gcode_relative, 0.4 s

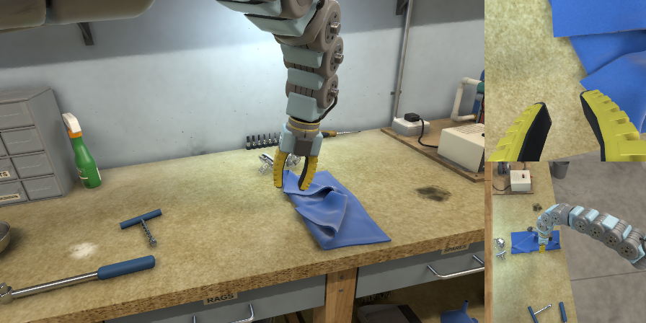R -192 -518 90, 17 -9 -98, -91 36 -20, 38. Base. Camera 93 15 444, -28 -86 -43, -93 35 -8

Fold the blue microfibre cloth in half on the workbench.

G91 G1 X6.9 Y1.6 Z-8.1 A7.0 B14.6 C3.4 S34.7
